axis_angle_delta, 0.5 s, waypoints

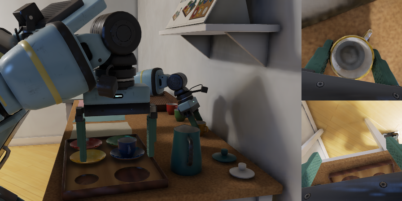R 392 -531 181, 0 0 -100, -100 0 0, 110. L 770 47 33, 39 -27 -88, -58 -82 0, 62. Base. Camera 352 -1037 378, 19 96 -20, 98 -20 0

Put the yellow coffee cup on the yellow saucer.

left position: 0.0 0.0 0.8; rotation: 0.42 0.25 0.87 0.1; gripper: 5.3
base: 0.0 0.0 0.0
